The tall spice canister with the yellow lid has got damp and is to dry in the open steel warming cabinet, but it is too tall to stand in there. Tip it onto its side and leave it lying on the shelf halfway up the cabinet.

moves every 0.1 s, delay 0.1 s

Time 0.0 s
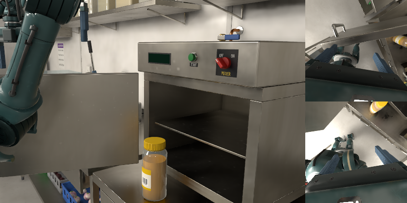C512 R440498434500600501598500482110e457480370 L390520478501600500598499481110e322496480

hold
R504504502
R511510504500501500500e516508504
R519518508500502500500e529516509
R525523511501502500500e533521511
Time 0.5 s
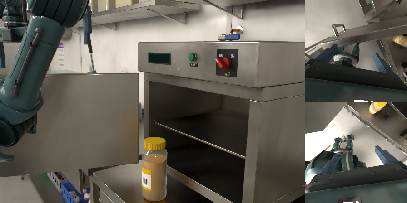C512 R443500435500600501598500481110e460481371 L390520478501600500598499481110e322496480

R529527513501502500500e530522508
R533531514501503500500e524520503
R534534514501503499500e518518500
R535535514501503499500e518520501
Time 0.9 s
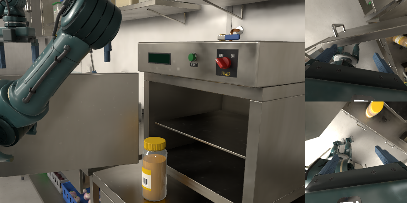C512 R456512440500600502597500477110e472490374 L390520478501600500598499481110e322496480

R535535515501503499500e520522503
R534536515501503499500e520523505
R532536515502503499500e518523505
R532537515e516523505
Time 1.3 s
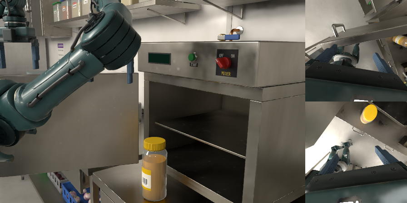C512 R471528446501600503596500473110e480499376 L390520478501600500598499481110e322496480

R532537515501503500500
R531538515501503500500
R530539515501503499500
R529540515501503499500
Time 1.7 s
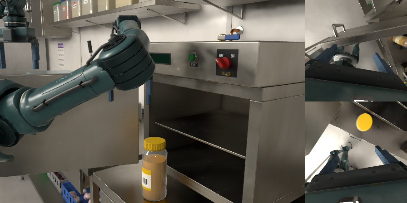C512 R484544453501600505595501469110e487508378 L390520478501600500598499481110e322496480

R527539515501503499500
R526539514501502499500
R523537513501502499500
R519533511501502499500e508521507
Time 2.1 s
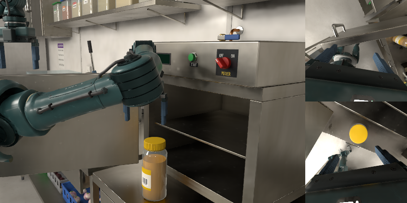C512 R496560459502600506594500465110e492517382 L390520478501600500598499481110e322496480

R514527509501502499500
R510520507
R506513505501501500500
hold
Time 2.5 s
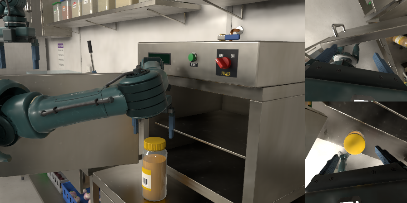C512 R502571462503600506593500463110e494524384 L390520478501600500598499481110e322496480

hold
hold
R500501500
R500507502
R500514504
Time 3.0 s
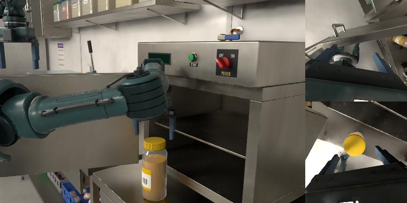C512 R502572463503600507593500463110e495525385 L390520478501600500598499481110e322496480

R501522506
R502526506
R502529506
R502530506500500499500e502511505
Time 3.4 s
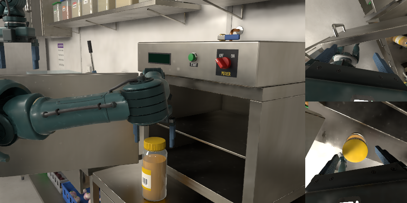C512 R502580465503600507593500463110e496529386 L390520478501600500598499481110e322496480

R502527505
R501523503e501503504
R500517501e500497502
R500512500e500496503
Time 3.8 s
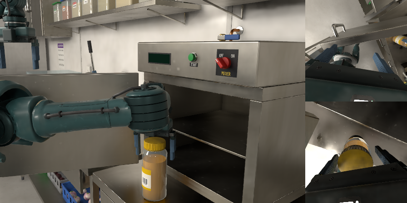C512 R503591467503600507593499463110e496533388 L390520478501600500598499481110e322496480

R500506501e500498503
Re500499502
hold
R500499500500500500460
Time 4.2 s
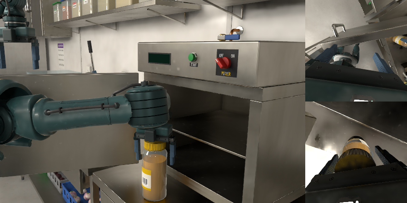C512 R503595467503600507593499463110e496532389 L390520478501600500598499481110e322496480

R500500499500500500460
R500500499500500500460
R500500500500500500460
R500500500500500500460
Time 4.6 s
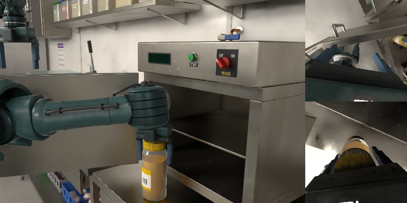C512 R503595467503600507593499463087e496532389 L390520478501600500598499481110e322496480

R500500500500500500490
R500500500500500500490
R500500500500500500490
hold
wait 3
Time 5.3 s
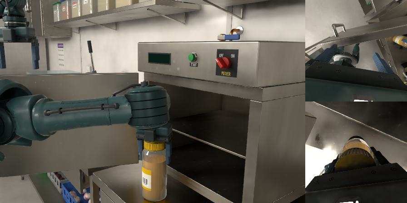C512 R503595467503600507593499463082e496532389 L390520478501600500598499481110e322496480

R499492499502500500500
R497484499504499499500
R493478496508498497500
R489480492511498496500
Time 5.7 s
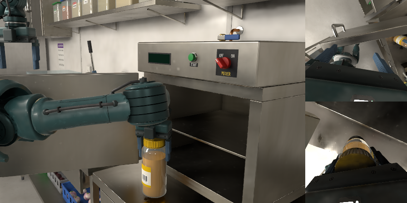C512 R502591467504599511593500464082e496530387 L391520478500600500598500481110e322496480

R488483489515498495500
R488488487516497495500
R491489488517497495500
R495489490518498495500
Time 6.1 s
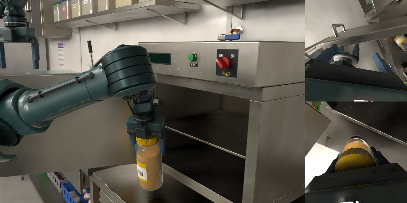C512 R498585462511594533594500467082e488513375 L390520478501600500598499481110e322496480

R499488491518499494500
R502488491518499494500
R505488492518500494500
R507487493519500494500
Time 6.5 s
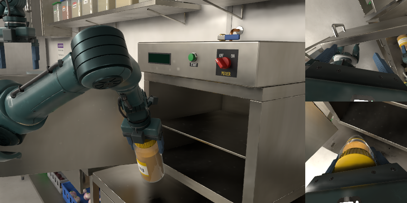C512 R498581458519581556595500469082e478506361 L390520478501600500598499481110e322496480

R507487493518500495500
R508486493518500495500
R508485494518499494500
R508483494519499494500
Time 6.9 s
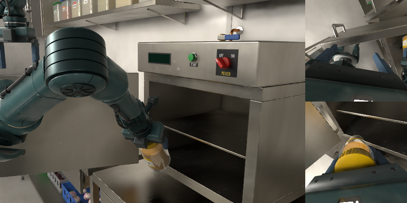C512 R501575455525561575595500468082e471507351 L390520478501600500598499481110e322496480

R508482494519499494500
R509480495518498495500
R510479496517497495500
R511479497515497495500
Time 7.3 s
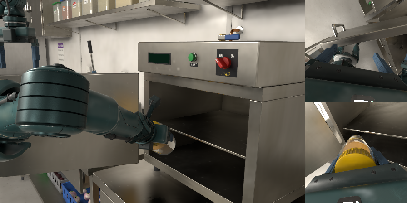C512 R505568453526537589596501471082e466520339 L390520478501600500598499481110e322496480

R510481499513498496500
R509484501510498498500
R505491501506499499500
hold
